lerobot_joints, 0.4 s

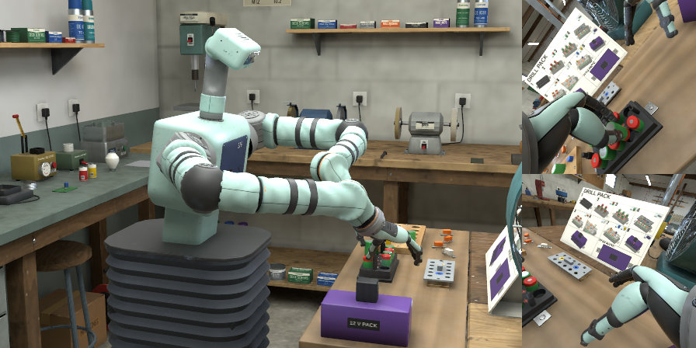R joints 64 78 -60 100 -95 43 -158, 559 -234 98, -9 50 -86, 99 17 0, 81, tips 13 -10 103, 18 89 104, 3 90 105. L joints 98 22 -82 99 85 -107 133, 482 -74 80, 3 3 -100, -100 0 -3, 14, tips 13 -26 105, 18 -50 105, 3 -54 105. Torso joints 229. Base. Camera 727 -1658 542, -31 93 -18, 95 31 0
{"right_j1.pos": 64.2, "right_j2.pos": 77.6, "right_j3.pos": -59.6, "right_j4.pos": 100.0, "right_j5.pos": -94.8, "right_j6.pos": 42.7, "right_j7.pos": -158.4, "right_grip.pos": 100, "right_thumb_x.pos": 12.6, "right_thumb_y.pos": -10.3, "right_thumb_z.pos": 103.3, "right_index_x.pos": 17.8, "right_index_y.pos": 89.0, "right_index_z.pos": 104.3, "right_middle_x.pos": 3.4, "right_middle_y.pos": 89.5, "right_middle_z.pos": 105.3, "left_j1.pos": 97.8, "left_j2.pos": 22.2, "left_j3.pos": -82.0, "left_j4.pos": 98.5, "left_j5.pos": 84.8, "left_j6.pos": -106.8, "left_j7.pos": 133.1, "left_grip.pos": 17, "left_thumb_x.pos": 13.4, "left_thumb_y.pos": -25.6, "left_thumb_z.pos": 104.5, "left_index_x.pos": 18.2, "left_index_y.pos": -49.9, "left_index_z.pos": 105.4, "left_middle_x.pos": 2.9, "left_middle_y.pos": -53.8, "left_middle_z.pos": 105.3, "t1.pos": 228.9, "forward.pos": 0.0, "left.pos": 0.0, "turn_left.pos": 0.0}

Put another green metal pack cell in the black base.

{"right_j1.pos": 64.2, "right_j2.pos": 77.7, "right_j3.pos": -59.6, "right_j4.pos": 100.0, "right_j5.pos": -94.8, "right_j6.pos": 42.7, "right_j7.pos": -158.4, "right_grip.pos": 100, "right_thumb_x.pos": 12.6, "right_thumb_y.pos": -10.2, "right_thumb_z.pos": 103.3, "right_index_x.pos": 17.8, "right_index_y.pos": 89.0, "right_index_z.pos": 104.3, "right_middle_x.pos": 3.4, "right_middle_y.pos": 89.5, "right_middle_z.pos": 105.3, "left_j1.pos": 96.3, "left_j2.pos": 21.8, "left_j3.pos": -82.7, "left_j4.pos": 98.3, "left_j5.pos": 82.6, "left_j6.pos": -105.8, "left_j7.pos": 133.1, "left_grip.pos": 0, "left_thumb_x.pos": 13.4, "left_thumb_y.pos": -36.6, "left_thumb_z.pos": 100.5, "left_index_x.pos": 16.8, "left_index_y.pos": -41.5, "left_index_z.pos": 102.5, "left_middle_x.pos": 3.9, "left_middle_y.pos": -48.7, "left_middle_z.pos": 102.3, "t1.pos": 228.9, "forward.pos": 0.0, "left.pos": 0.0, "turn_left.pos": 0.0}
